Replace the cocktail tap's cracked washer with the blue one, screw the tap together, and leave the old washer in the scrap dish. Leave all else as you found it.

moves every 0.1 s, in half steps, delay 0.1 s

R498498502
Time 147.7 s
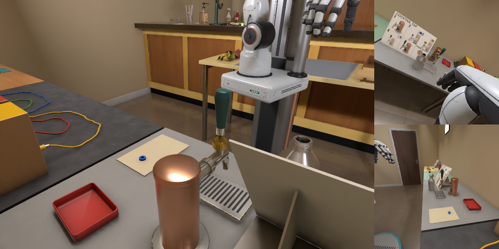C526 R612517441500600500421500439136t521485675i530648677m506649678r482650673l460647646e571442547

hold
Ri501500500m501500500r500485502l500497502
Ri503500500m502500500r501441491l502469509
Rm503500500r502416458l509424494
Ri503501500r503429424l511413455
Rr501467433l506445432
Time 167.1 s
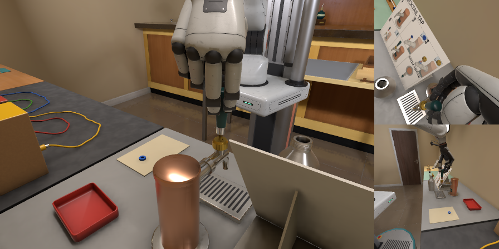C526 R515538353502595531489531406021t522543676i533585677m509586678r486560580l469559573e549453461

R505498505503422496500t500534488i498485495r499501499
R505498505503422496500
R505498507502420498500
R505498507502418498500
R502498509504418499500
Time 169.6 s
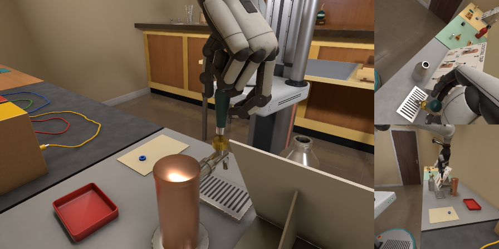C526 R515539353477595523571532437044t521534676i534599678m509600678r486557587l469557578e543461451

R496496501496580501500l501498504
R496496501496580501500r500500503l501500503
R496496501498580502500r500500503
R495496503498576502500r500500503
R495498503497578504500r500500503l500500501
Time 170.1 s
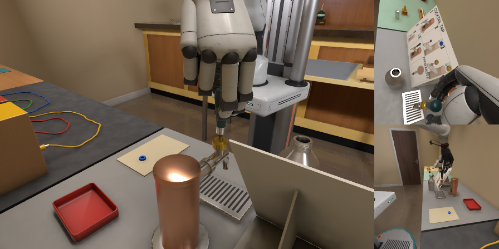C526 R515538353499595532506532405043t521534676i533598678m509599678r486557591l470555584e547455459

R495496503497576504500
R497496505500578502500
R496498507500578502500
R496500507500580502500
R496498509502586502500
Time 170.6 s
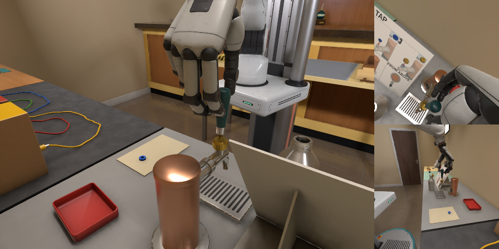C526 R514538353520595524440531427043t521534676i533598678m509599678r486557594l470555585e551452463

R498496510502592500500
R500498510502596500500
R499500512504602501500
R502500511504610501500
R504500511504614501500
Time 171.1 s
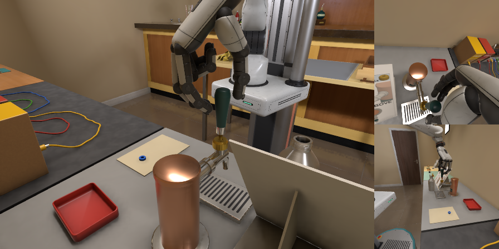C526 R514538354532595499405532501043t521534676i533598678m509599678r486557594l470555585e552454459

R506500511502614500500
R508500510502616498500
R510500510503618496500
R509502508503618496500
R511502504502612498500
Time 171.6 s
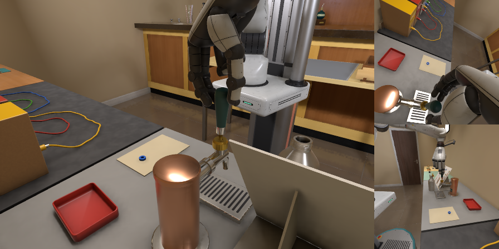C526 R514538354512595471459532586043t521534676i533598678m509599678r486557594l470555585e550462447

R512500502502608498500
R510500502501602496500
R508500502499596496500
R508498502498588498500
R506496501498560498500
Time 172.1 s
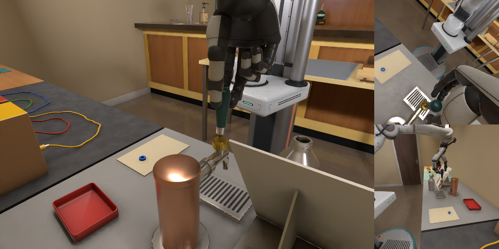C526 R515538354482595475552531580043t521534676i533598678m509599678r486557594l470555585e545471440

hold
R501498504498504498500
hold
R500496502m500498500
Rt500504501i500497501m500495500
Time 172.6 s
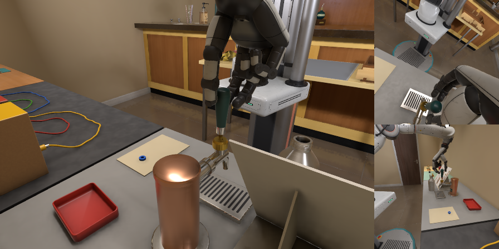C526 R515538355477595480572530563043t521534676i533598678m509599678r486557594l470555585e543471440

Rm500495500
Rt500504500i500496500m500495500
Rt500506500i500494500m500495500
Rt500506500i500494500m500495500
Rt500505500i500495500m500495500
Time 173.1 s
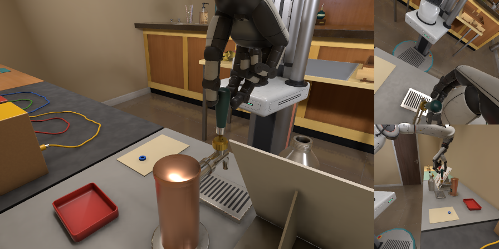C526 R515538354477595480572530563032t521539677i533594678m509592678r486557594l470555585e543471440

Rt500500499i500494500m500495500
Ri500494500m500494500
R499500506498472500500i500494499m500500499
R494498507498436500500t501511498m500496498r500500499l501500499
R493496505500416502500t502526493i498491496m500491495r500500496l501501496
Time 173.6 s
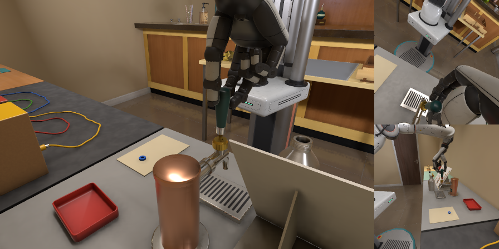C526 R515538354479595478566530569025t521539676i534586679m509586679r486557594l470555585e543470440

R493498505500404502500t504537488i497484494m499483493
R493498505502396502500t503537486i497482493m499482491r500500496l501501496
R491498502502388502500m499481492r500500496l501501496
R492498500500386502500r500500496
R492498500499386504500r500501496l500500497
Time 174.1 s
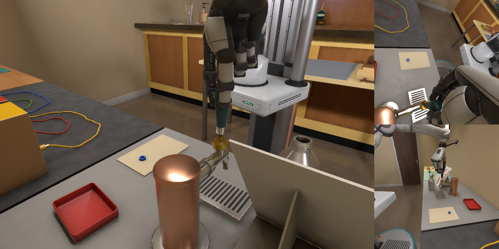C526 R515538354507595470484531594021t522543676i534585678m508587678r486557588l470557580e548466444

R493498496497382504500r500501496l500500497
R495498495498382502500
R495498495498386502500r499501496l500501497
R497498493496386501500
R499498494496390501500
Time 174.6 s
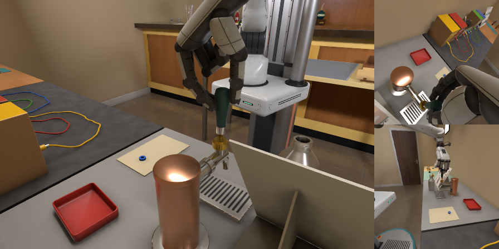C526 R514538354530595493409531528021t522543676i534585678m508586678r486558583l470557575e552457454

R501498496496396499500r500502498l500501498
R503498496494404499500
R503498496494408499500
R504498499496414497500t502536487r499502499
R504498499496418497500
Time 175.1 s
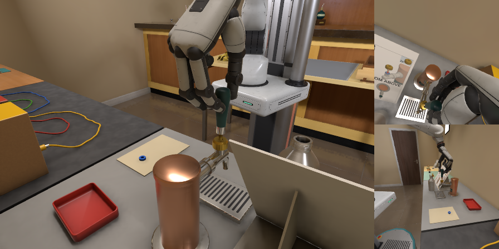C526 R514538353523595521426531440021t522543676i534585678m508586678r486560580l469559572e552452462

R504498499496422497500
R504498501498424498500
R504498501501422496500
R506498501501422496500
R505498503499420496500
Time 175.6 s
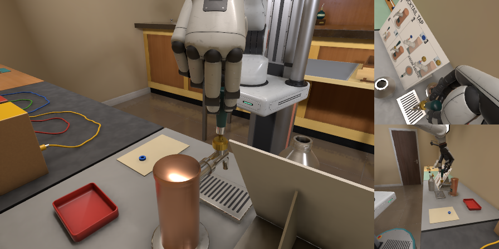C526 R515538353502595531488531406021t522543676i534585678m508586678r485561579l469559572e549453461

R505498503501422496500
R505498505503422496500
R505498505503420496500
R505498507502418498500
R505498507502416498500
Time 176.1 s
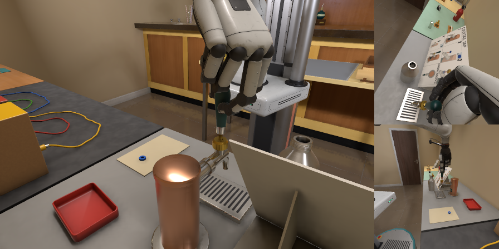C526 R515538353480595524557531424021t522543676i534585678m508586678r485561579l469559572e544458455

R502498509504416499500
R502498509504416499500
R500498508504416501500
R500498508504416501500
R500498508504428501500t501536487
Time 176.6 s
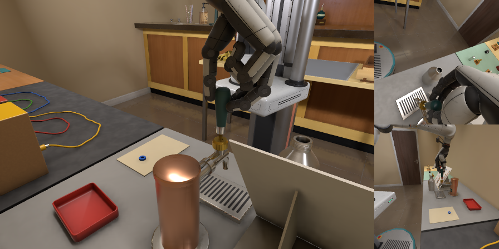C526 R515538354470595501595530490021t522543676i534585678m508586678r485561579l469559572e542465447

R501498504504460503500
hold
hold
R500498502504502503500t500531489i497486495m500485493
Rt500513496i499494498m500494497
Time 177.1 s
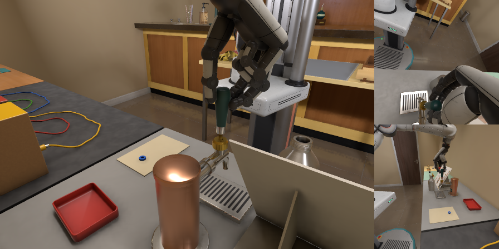C526 R515538354471595492593530522021t522543676i534585678m508586678r485561579l469559572e542468443

R502498502502504502500t500499500i500501500m500501500
R502498502500510502500t500499500i500501500
R500498500500538502500t500499500i500502500m500502500
R500498498500568502500t500499500i500502500m500503500
R499496496500582502500t500496500i500505500m500505500r500500501l500500501
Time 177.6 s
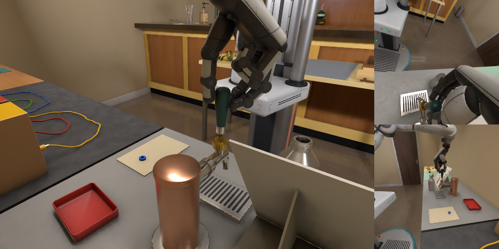C526 R515538354470595498595530508025t522541677i535587678m508587678r485561579l469559572e541468444

R499496496498588502500t500490500i500512500m500511500r500499502l500499502
R498496498496590501500t500493500i499510500r500497509l501497508
R498496500496586501500t500497500i499506500m501506500r500498506l501498505
R496496499496584501500t500501500r500498509l501498508
R494498499496582501500r500499507l501499506
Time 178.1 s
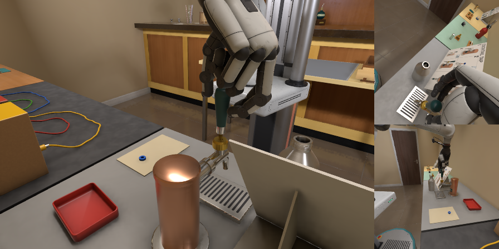C526 R515538354477595523571532437045t521533677i534599678m508599678r486558586l469556578e543461451

R494496499496582501500r500498505
R494496501496580501500r500500503
R495496503496578501500r500500501
R495496503498578502500
R493496503499578504500
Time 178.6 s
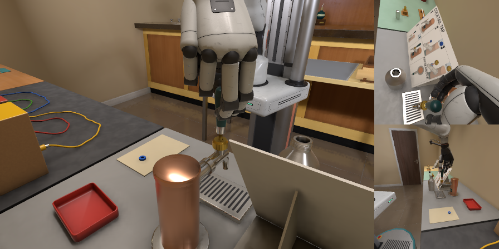C526 R515538353499595532506532405044t522534677i534599678m509599678r486557593l470555584e547455459

R493498503499578504500
R495498505500578502500
R496498507500578502500
R496498507499580504500
R496498509502584502500
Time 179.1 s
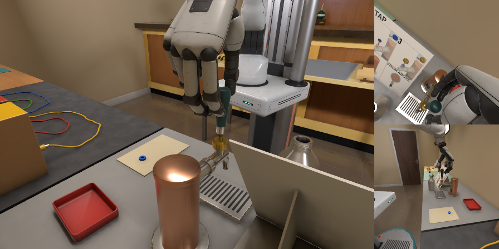C526 R514538353521595524439532427044t522534677i534599678m509599678r486557593l470555584e551452463

R498498510502590502500
R498498510502596502500
R499498512502604500500
R501498513504608501500
R502500511504612501500
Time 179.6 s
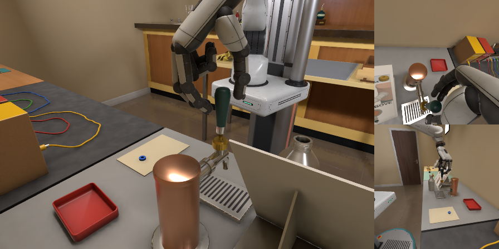C526 R514538354531595498405531503044t522534677i534599678m509599678r486557593l470555584e553454459

R506500509502616498500
R508500510502614498500
R508500510504614499500
R509502508503614496500
R509502504501612496500
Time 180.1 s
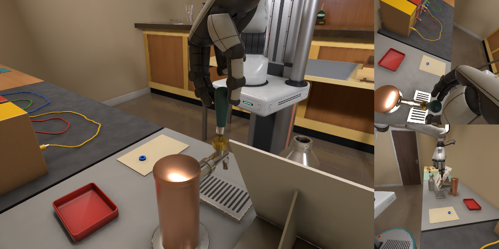C526 R514538354512595471459531586044t522534677i534599678m509599678r486557593l470555584e550463447

R509500504500610498500
R510500502500604498500
R508500502501594496500
R506498501499588496500
R504498501498562498500
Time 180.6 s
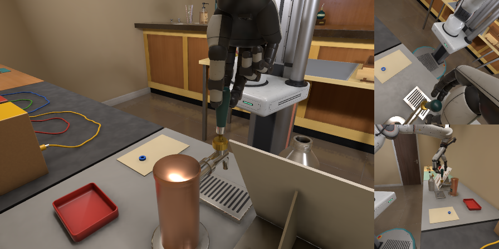C526 R515538354482595475551531580044t522534677i534599678m509599678r486557593l470555584e545471440

R504496503498524498500
hold
R499498504498500500500
R500498502498500500500
Rt500501500m500499500
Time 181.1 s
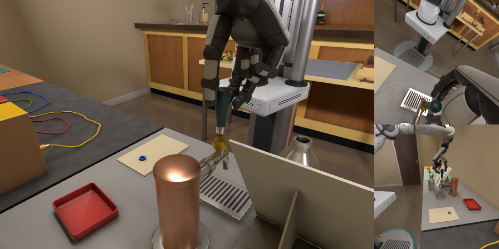C526 R515538354477595480572531563044t522534677i534599678m509599678r486557593l470555584e543471440

Rt500505500i500496500m500495500
hold
Rt500505500i500496500m500495500
Rt500504500i500496500m500495500
Rt500504500i500496500m500495500
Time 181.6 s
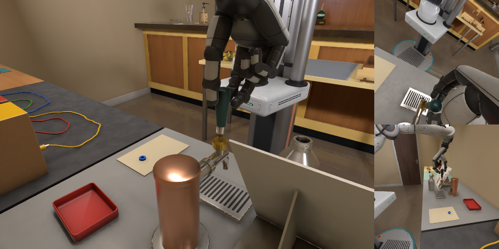C526 R515538354477595480572531563033t522539677i534594678m509593678r486557593l470555584e543471440

Rt499504500i500496500m500495500
Rt499499500i500495500m500495500
Rm500495500
Ri500495500m500499500
R499498504i500498500
R497498505500472500500t501512498i499496499m499495498r500500499l501500499
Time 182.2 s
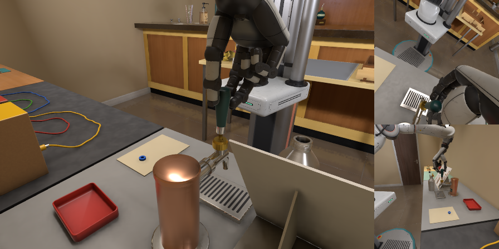C526 R515538354477595480572531563026t521540677i534588678m509587679r486557593l470555584e543471440

R494498507500436500500t502524493i498491496m499488495r500500496l501501497
R494498507500414502500t503531490i498487495m499485493l501501496
R492498507500402502500t503532488i498485494m499483492r500500496l501501496
R491496504500398502500t503535487i497484494m499481491r500500496l501501496
R491496502502392502500r500501496
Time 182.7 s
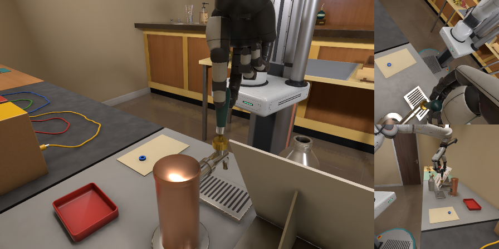C526 R515538354493595469524531592021t522543676i534586677m508586678r486557589l470556580e546469441

R491496502499390504500r500501496l500501497
R492496500499386504500t502534487m500482492r500501496l500501497
R492496498500386502500
R495496497498386502500r500501496l500501497
R495496495496388501500
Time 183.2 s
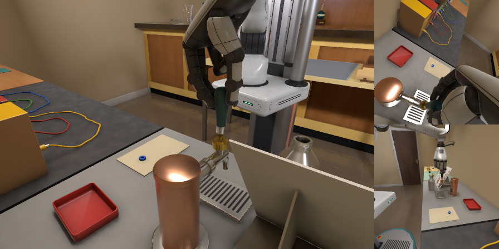C526 R514538354524595481429531563021t522544676i533586677m508586678r486558583l470558575e551460450

R497496495496386501500
R499496494496388501500t501535487i498485495r499502498l500501498
R501496496494396499500
R501496496494406499500
R502496498496412499500
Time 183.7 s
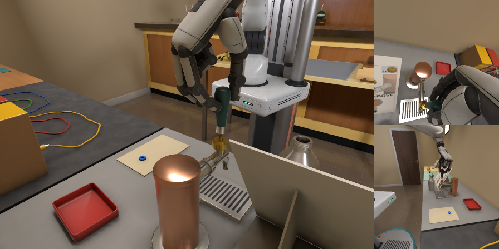C526 R514538354529595513411531468021t522543676i534585677m508586678r486560580l469560572e552453460

R502496498496418497500
R502496498497422495500
R504496499497422495500
R504496501497424495500
R504496501499426496500
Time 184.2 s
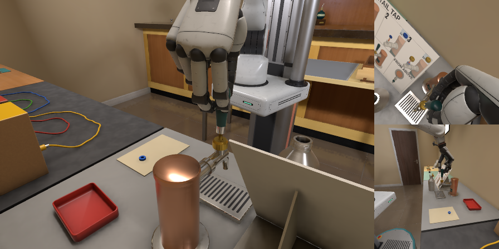C526 R515538353511595529462531413021t522543676i534585677m508586678r485560579l469560572e550453462

R506496501501426496500
R505496503501422496500t500534487r500501500
R505496503501420496500
R505496503501422496500
R505496505503422496500
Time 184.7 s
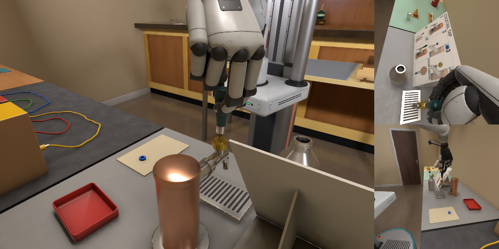C526 R515538353488595528532531410021t522544676i534585677m508586678r486561579l469560572e546455459

R505496505505420497500
R505496507504418499500
R503496507504416499500
R502496509504416499500
R502496509504416499500
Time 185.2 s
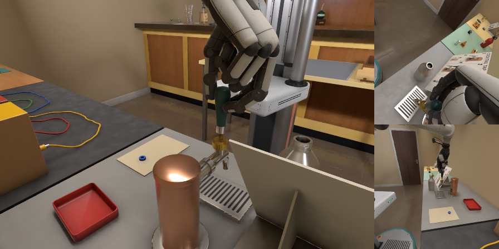C526 R515538354471595511586531460021t522544676i534585677m508586678r486561580l469560572e543462451

R502496509504416501500
R501496506504428503500
R501496504505462503500t499534487m500482491
hold
hold
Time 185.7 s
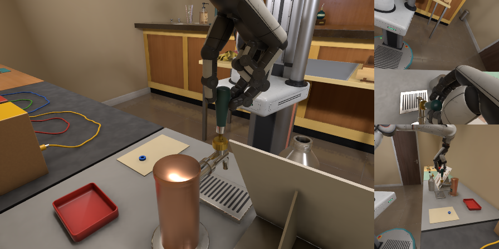C526 R515538354471595491593530522021t522544676i534585677m508586678r486561580l469560572e542468444

Rt499529490i497487496m500484493
Rt500512497i499495499m500493498
R502496502500504502500t501500500i500501500m499500500
R502498502500510502500t500499500i500501500m500501500
R500498500500540500500t500499500i500502500m500502500
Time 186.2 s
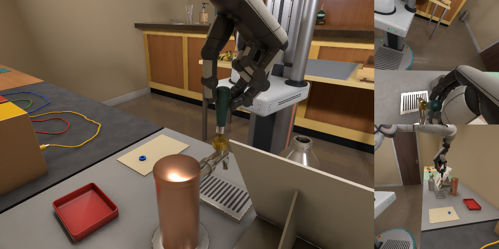C526 R515538354471595493593530521022t521543676i534586678m508587678r486561580l469560572e541469443

R500498498501574496500t500498500i500502500m500503500
R498496498499588494500t501496500i500505500m500505500r500500501l500500501
R496496497495590493500t501491500i499510500m500510500r500500504l500499502
R496496499493592494500t500494500r500498505l501497507
R496496501491590494500m501506500r500497510l502495507
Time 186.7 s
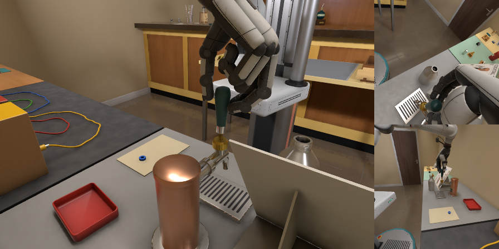C526 R515538354476596512588527461034t521537677i534592678m508593678r486561581l468559573e541464449

R496496501491588496500l501498507
R496496501490582498500r500501505l500500504
R497496504490578498500r500500503l500501504
R497496504490572500500r500500503
R497496505489570502500r500499502
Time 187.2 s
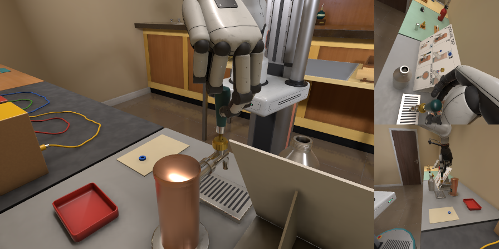C526 R515538353494598520532521408043t521534677i533598678m509599678r486559591l469556582e546453462

R499496506491564502500r500499502l501499501
R499498506493560503500r500499501
R499498504495558503500
R499498504495558503500
R501498504495560505500
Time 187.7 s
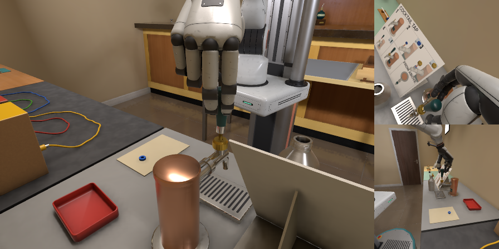C526 R514538354505599515472516405044t521534677i533598678m509599678r486557594l470555584e552448471

R501498506495558505500
R501496504497556505500
R501498506499562506500
R501500504498568508500
R501500504498572508500
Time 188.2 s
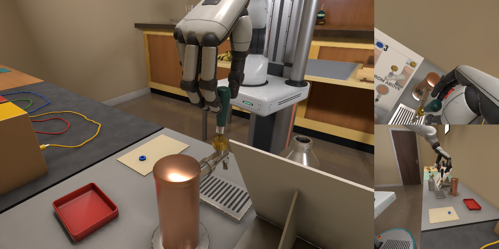C526 R515538354509599507425511435044t521534677i533598678m509599678r486557594l470555584e556447473

R501500504498576508500
R501500504500584508500
R501500504502592509500
R504500503505586507500
R504502503505580505500
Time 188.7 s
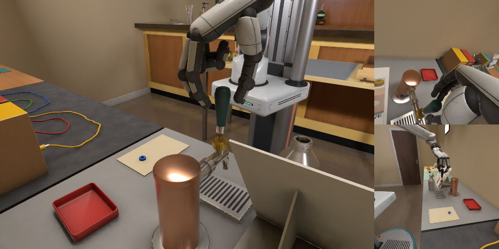C526 R514537354504600498400504506044t521534677i533598678m509599678r486557594l470555584e559453459

R504502503505570505500
R502504502505542503500
R502504502504514499500
hold
hold
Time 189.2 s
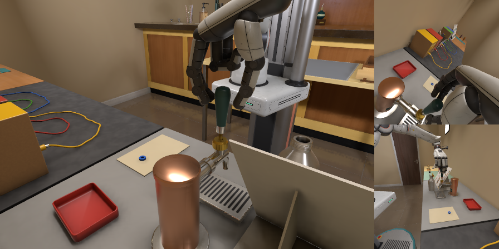C526 R515538354500600500416500554044t521534677i533598678m509599678r486557594l470555584e558465443

hold
hold
R499498504
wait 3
Rt500505500i500496500m500495500
hold
Rt500505500i500496500m500495500
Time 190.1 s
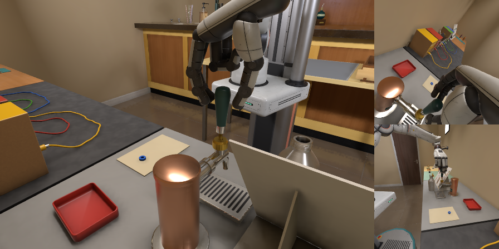C526 R515538354500600500416500554039t521536677i533596678m509597678r486557594l470555584e557465443

Rt500504500i500496500m500494500
Rt500504500i500496500
Rt500504500i500496500m500494500
Rt500504500i500496500m500494500
Rt500499500i500496500m500494500
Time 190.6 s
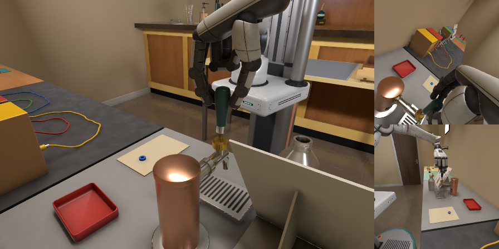C526 R515538354500600500416500554026t521542677i533590678m509588678r486557594l470555584e557465443

Ri500496500m500494500
R499498504i500496500m500500499
R499498504500482500500i500496500
R502498502500450500500i500496500
R503496505498426500500i500495500
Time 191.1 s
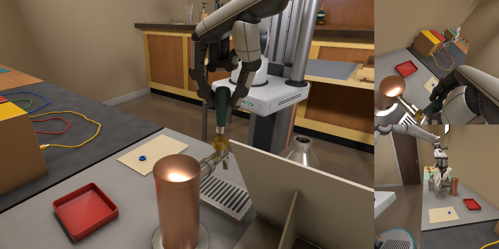C526 R514538354500600501410500544024t521540677i534584678m509586678r486557594l470555584e558464444

R503494505498418500500t500504499i500499499m500498499
R501494504498412502500t501516496i499494497m499493497r500500497l500501498
R502496502496410501500t502527492i497488495m499488495r500500496l501500496
R501496504496408499500t503531490i497485495m499487495r500500496l501501496
R501494504496412499500r500500496l501501496
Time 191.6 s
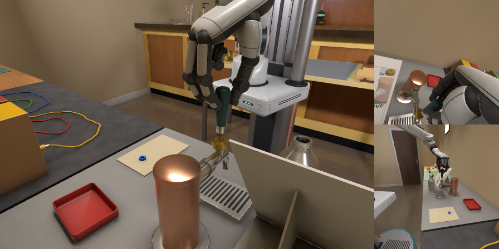C526 R515538354500600502407501464019t522544676i534584678m509584677r486557591l470555582e559449466

R501494506496430499500i497484495r500500496l501501496
R501496506496444499500t502529490i497484494r500500496
R499496504496450499500m500487494r500501496l500501497
R499496504498454498500t502528490r500501496l500501497
R499496506498454498500
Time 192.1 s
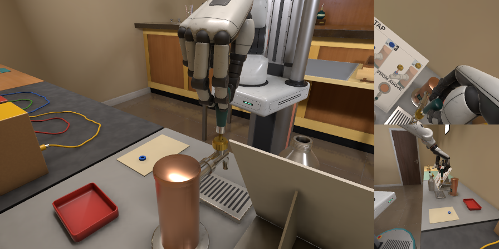C526 R515538354499600501444501417018t522544676i534584678m509584677r486557585l470557576e558445479

R499496506498456498500m499487494r499501496l500501497
R499496506498458500500
R499496504498456498500
R499496504498456498500r500502499l500501499
R499496506498454498500
